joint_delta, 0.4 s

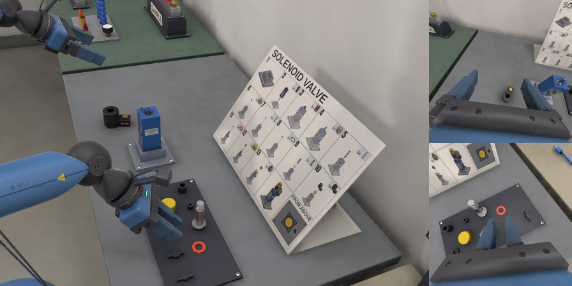R joints -14 -12 93 -28 -52 -133, 476 -198 71, 59 -23 -78, -36 -93 0, 23. L joints 22 -23 121 18 -46 152, 456 310 218, 81 8 -58, 4 -100 -8, 94. Torso joints 845. Base. Camera 284 -674 709, 38 68 -63, 90 -44 7

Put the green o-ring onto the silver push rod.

R358522570486378537478 B500500500
